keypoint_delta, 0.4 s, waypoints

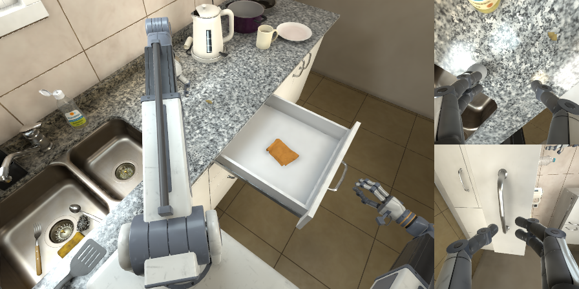R 536 809 366, -60 16 78, -13 -99 10, 27, tips 0 -23 146, 12 22 147, -12 22 146. L -165 603 651, 1 100 0, 100 -1 -1, 82, tips 0 50 146, 12 -49 147, -12 -49 147. Camera 1634, 0 82 57, 100 0 0

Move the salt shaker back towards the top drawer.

R500500500501505500500496501t500500500i500499500m500501500 L459495489498500468499499531t500500500i500500500m500500500
